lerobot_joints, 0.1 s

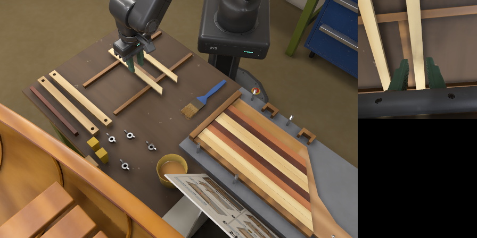R joints 37 37 99 1 44 -92, 365 -314 44, 0 1 -100, 81 -59 -1, 28. Torso joints 447. Base. Camera 1040 -97 846, -52 -6 -85, -14 99 2
{"j1.pos": 37.4, "j2.pos": 36.8, "j3.pos": 99.0, "j4.pos": 0.6, "j5.pos": 44.4, "j6.pos": -91.9, "grip.pos": 25, "t1.pos": 447.4, "forward.pos": 0.0, "left.pos": 0.0, "turn_left.pos": 0.0}

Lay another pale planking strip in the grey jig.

{"j1.pos": 37.8, "j2.pos": 37.4, "j3.pos": 98.9, "j4.pos": 0.1, "j5.pos": 43.9, "j6.pos": -91.9, "grip.pos": 25, "t1.pos": 447.4, "forward.pos": -0.1, "left.pos": -0.1, "turn_left.pos": 0.0}
